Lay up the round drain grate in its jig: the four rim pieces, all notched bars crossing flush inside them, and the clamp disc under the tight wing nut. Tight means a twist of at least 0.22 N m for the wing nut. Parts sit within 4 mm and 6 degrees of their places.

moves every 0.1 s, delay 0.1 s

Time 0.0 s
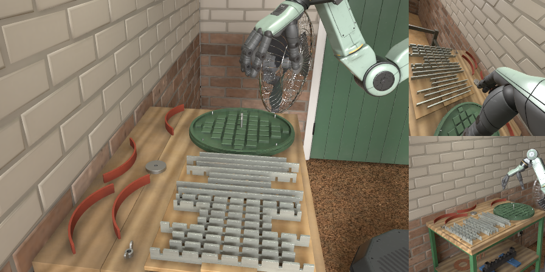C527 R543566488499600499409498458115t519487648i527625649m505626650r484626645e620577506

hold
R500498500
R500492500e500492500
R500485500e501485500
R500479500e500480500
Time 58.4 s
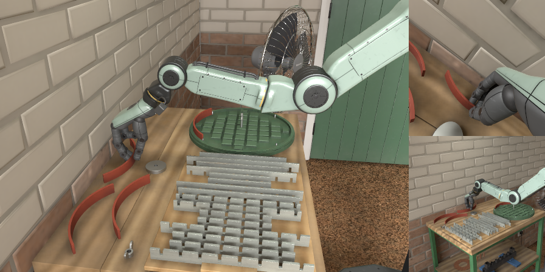C527 R448622474499600501401499516003t519545649i531567650m509568650r486548579e563574465

Rt501507498i499498499m499495499
Rt501514496i499497498m499492498r500500497
Rt502518494i499495497m499491497r500500496
Ri499494498
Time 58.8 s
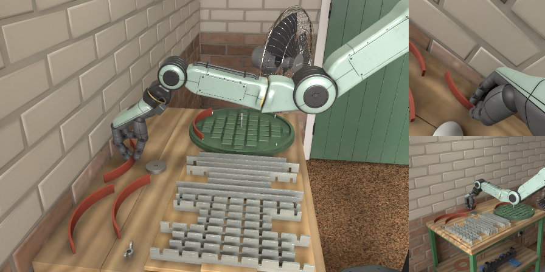C527 R448622474499600501401499516002t519545649i531565650m508566650r486548579e563574465

Rr500500497
Rt502515495r500500497
R500497500r500500497
R500491500r500501497
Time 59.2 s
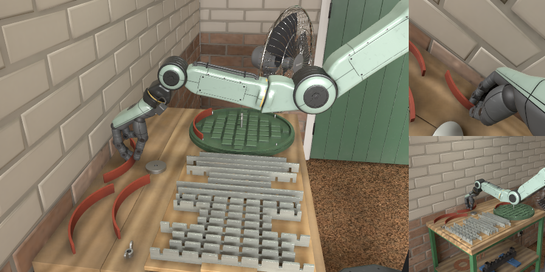C527 R448622474499600501401499516000t519546649i531565650m508566650r487548573e563574465

R503483500
R507477502i498494497r500501497
R516475505
R527475508
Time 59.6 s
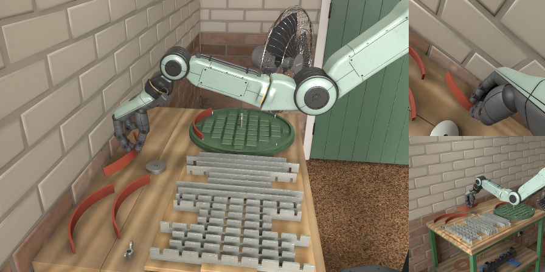C527 R450615475499600501401499516000t520546648i530566650m508566650r486550570e564574466

R534479510t501514495i499492497r500501498
R537484512
R537488514
R537490515
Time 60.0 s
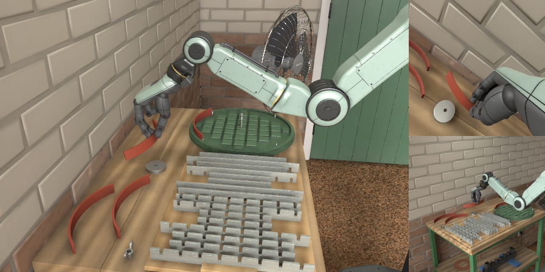C527 R465607479498600501401498516000t520547648i531566650m508566650r486551568e573583467

R539491516
R541492516
R542493516
R541494515
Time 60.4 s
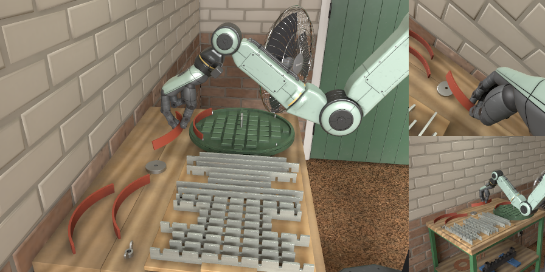C527 R483603486498600501401498516000t520547648i531566650m508566650r486551567e583591470

R541495515
R540495516m500491495r500501500
R539496516
R539497516
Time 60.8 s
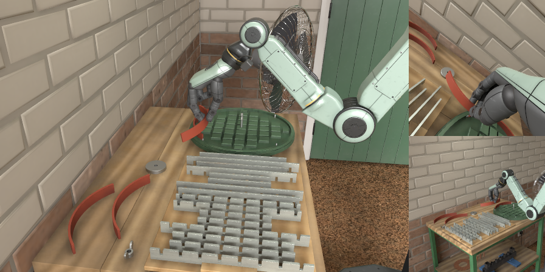C527 R500601493498600501401498516000t520547648i531566650m508566650r486551567e594597472

R540498517
R542499517
R542500518499500500500
R542501518499500501500
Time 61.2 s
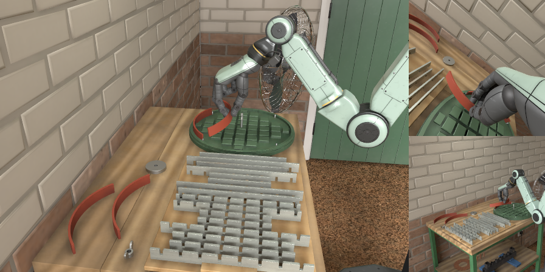C527 R518601500498600501401498516000t520547648i531566650m509565650r486551567e605601473

R542502517500500501500
R542503517500500501500
R542504516500500502500
R541505515
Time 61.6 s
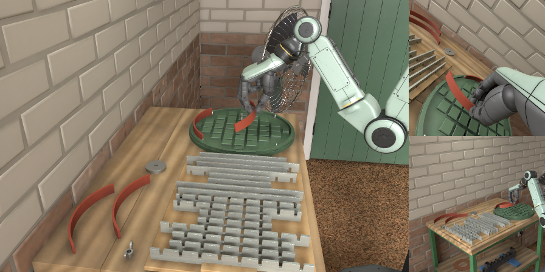C527 R537602507495600500401495516000t520547648i531566650m509565650r486551567e619605472

R541506514500501501500
R541508513
R538511510
R533513506
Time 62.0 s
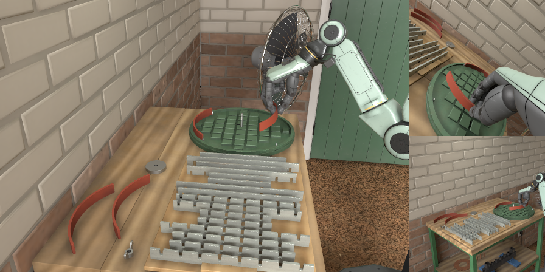C527 R555605513492600500402492517000t520546648i531566650m509565650r486551567e631607467

R525515503
R515516502
R508514502
R504511501
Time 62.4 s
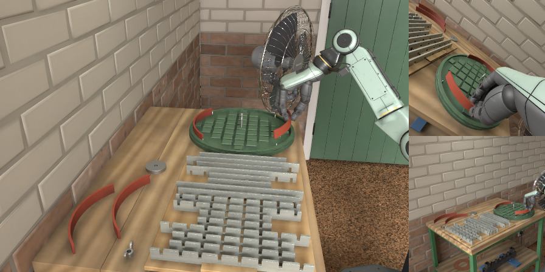C527 R564612514493600500402493517000t520546648i531566650m509565650r486551567e639608460

R501507500
hold
hold
hold
R500499501501499501500
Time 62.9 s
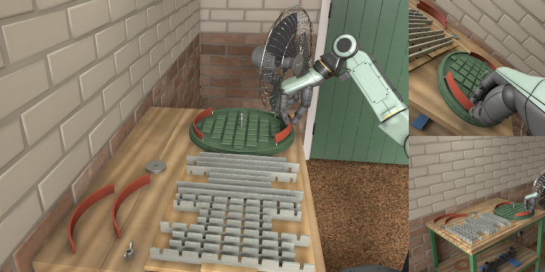C527 R565614514493600500402493517000t520546648i531566650m509565650r486551567e641608457

R500499501501499502500
R501500500501498503500
R502500500502498504500
R502501500502497506500
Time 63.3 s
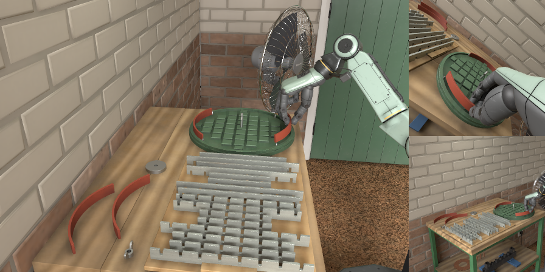C527 R565614515491600501402490515000t520546648i531566650m509565650r486551567e641608456

R502501501503496507500
R502501501503497506500t500513496i498493498m498491495
R502500501502498505500
R501500500501498505500
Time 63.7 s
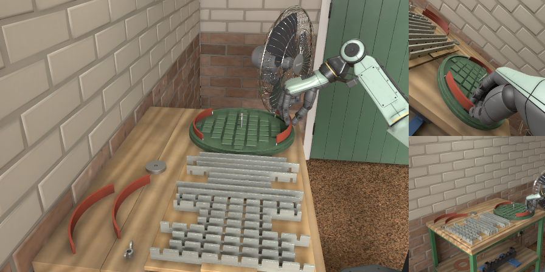C527 R565615515482598505402481510000t520546648i531566650m508565650r486551567e644608451

R501500500501498504500
hold
R501500500501499501500
hold
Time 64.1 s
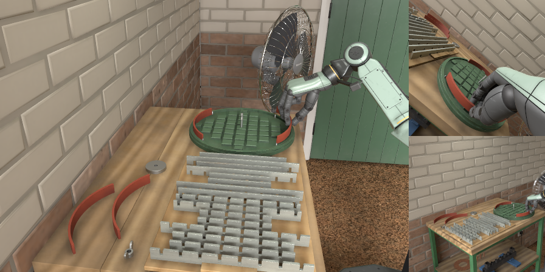C527 R565615515476597505403476507000t519546649i530566650m507565649r486551567e645608449

R500499500500500501500
hold
hold
hold
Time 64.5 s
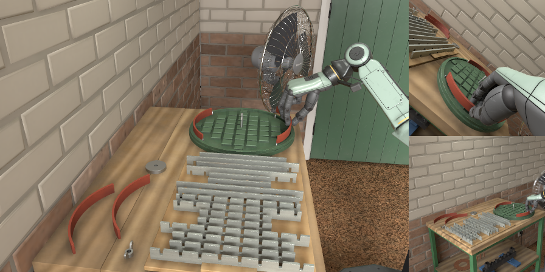C527 R565615515475597506403475506000t519546649i530566650m507565649r486551567e645608449

R500499500499500499500
R499499501498500498500
R499499501497499499500
R499500501497499499500
R499500501497499498500
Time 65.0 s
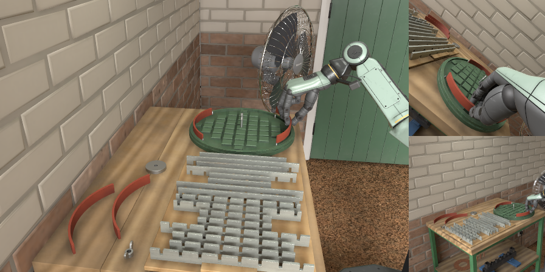C527 R565615515477597503403477506000t519546649i530566650m507565649r486551567e644608451

R499500500497499498500
R500501500
R500502500
R500502499
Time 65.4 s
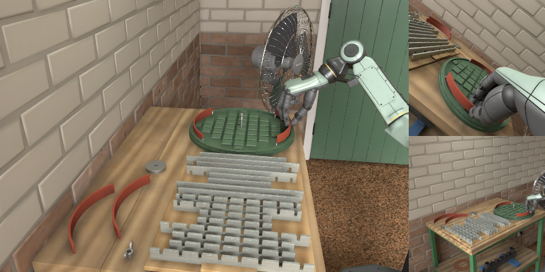C527 R565616515479598499402479506000t519546649i530566650m507565649r486551567e643608454

R500502499
hold
R500502500
R500503500
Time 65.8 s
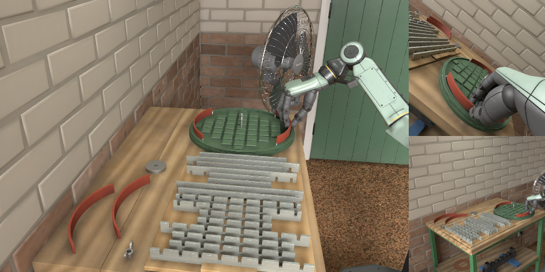C527 R565617515479598499402479506000t519546649i530566650m507565649r486551567e643608453

R500499500
hold
hold
hold
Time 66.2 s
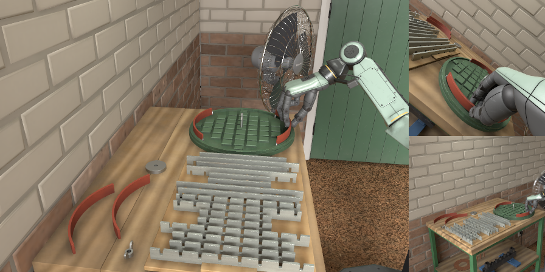C527 R565617515479598499402479506000t519546649i530566650m507565649r486551567e643608453

hold
hold
hold
R500499500500500499500
R500499500499500498500
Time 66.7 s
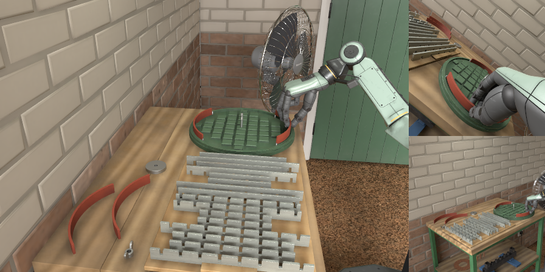C527 R565617515479598499402479506000t519546649i530566650m507565649r486551567e643608453

Rt499514495i499493497
R500499500499499498500
R500500500
R500501500
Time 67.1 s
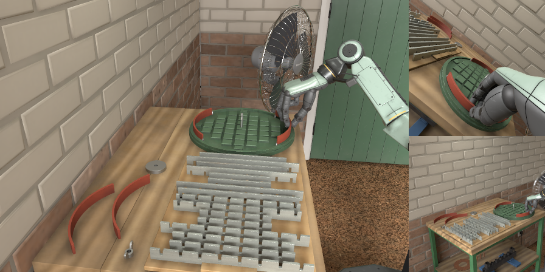C527 R565617515482598498402482506000t519546649i530566650m507565649r486551567e642608455

R500502499
R500503499
R500499500
hold
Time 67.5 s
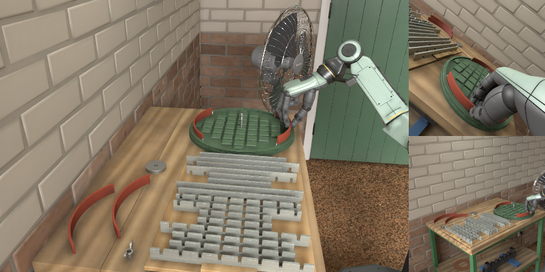C527 R565617515482598498402482506000t518546649i530566650m507564649r486551567e642608455

hold
hold
hold
hold
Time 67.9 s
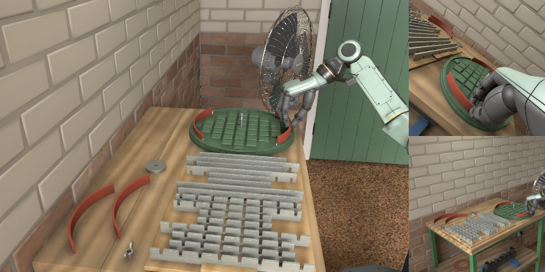C527 R565617515482598498402483506000t518546649i530566650m507565649r486551567e642608455

hold
hold
hold
R500500500500501500500
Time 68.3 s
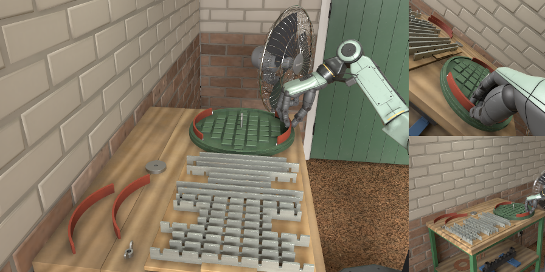C527 R565617515482598498402483506000t518546649i530566650m507565649r486551567e642608455

R500501500
R500502500
hold
R499501500
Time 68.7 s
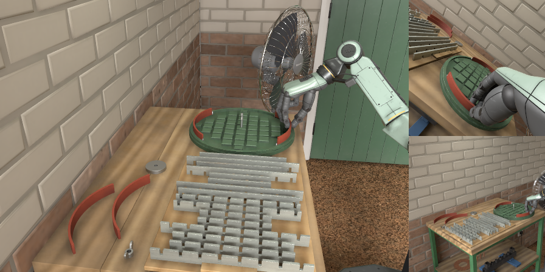C527 R565617515483598498402483506000t518546649i530566650m507565649r486551567e642608455

R499501500
R500502499
hold
R500502500
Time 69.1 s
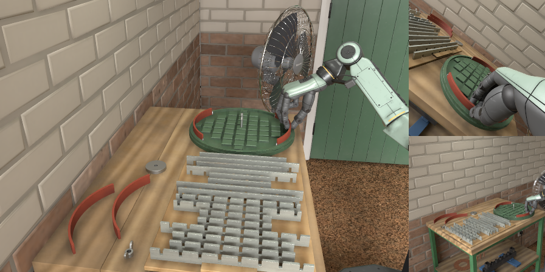C527 R565618515482598498402483506000t518546649i530566650m507565649r486551567e642608454

hold
R500499500
hold
hold
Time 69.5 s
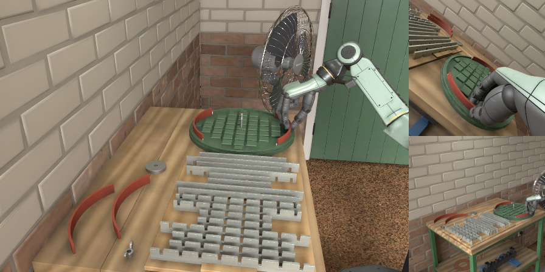C527 R565618515483598498402483506000t518546648i530566650m507565649r486551567e642608454

Rt501513496m500492496
hold
hold
R500500500
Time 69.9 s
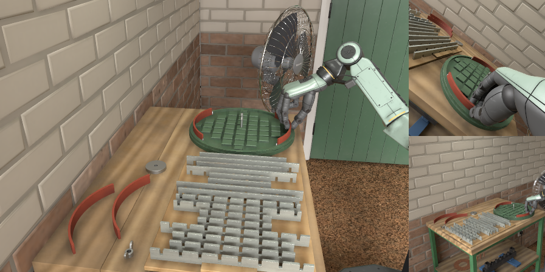C527 R565618515483598498402483506001t519546649i530566650m508565649r486551567e642608454

R501501500
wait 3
R500499500
hold
hold
